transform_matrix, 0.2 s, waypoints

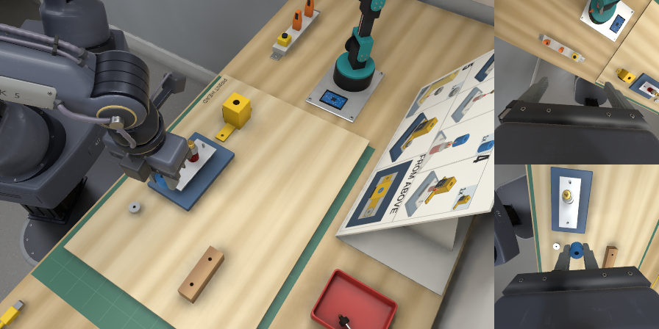R 393 -216 888, 1 9 -100, 97 -22 -1, 24. L 512 252 1021, 0 0 -100, 0 -100 0, 110. Base. Camera 604 -531 1459, -12 53 -84, 98 19 -2
right matrix: 0.222 0.975 0.013 0.393 0.971 -0.222 0.088 -0.216 0.089 -0.007 -0.996 0.888; gripper: 0.024
left matrix: 1.000 0.000 -0.002 0.512 0.000 -1.000 0.000 0.252 -0.002 0.000 -1.000 1.021; gripper: 0.110
base: 0.000 0.000 0.000

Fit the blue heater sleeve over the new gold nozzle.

right matrix: 0.145 0.989 0.014 0.400 0.978 -0.146 0.146 -0.162 0.147 -0.008 -0.989 0.890; gripper: 0.000
left matrix: 1.000 0.000 -0.001 0.512 0.000 -1.000 0.000 0.252 -0.001 0.000 -1.000 1.021
